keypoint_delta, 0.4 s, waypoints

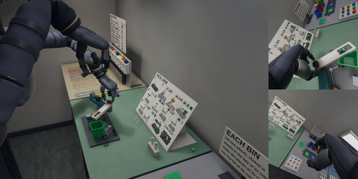R -111 231 561, 0 100 0, 93 0 37, 23, tips 14 21 124, 15 74 125, 6 43 74, -10 40 66, -21 39 59. L -139 593 997, -2 100 0, -88 -1 48, 18, tips 15 -23 124, 15 -70 125, 7 -43 74, -10 -40 66, -21 -39 59. Base. Camera 788, 1 47 88, 100 -1 0

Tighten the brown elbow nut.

R500500499497501499505501503t500500500i500500500m500500499r500500500l500500500 L500500501496500468511500529t500500500i500501500m500500500r500501499l500500500 B500500500
